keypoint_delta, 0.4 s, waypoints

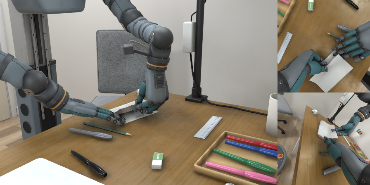R -148 369 763, 12 99 7, 88 -14 45, 30, tips 55 104 74, 27 145 96, 4 154 102, -17 144 97, -40 123 85. L -6 313 843, -45 71 54, -32 -69 65, 0, tips 15 -41 126, 23 -52 126, 4 -52 128, -13 -47 122, -27 -49 110. Camera 1085, 0 30 95, 100 2 0

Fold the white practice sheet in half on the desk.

R501502499502499501494501497t501500500i500501498m499496504l500500500 L502508498500500500500500500t501479493i498512496m500509495r500500500l500500500
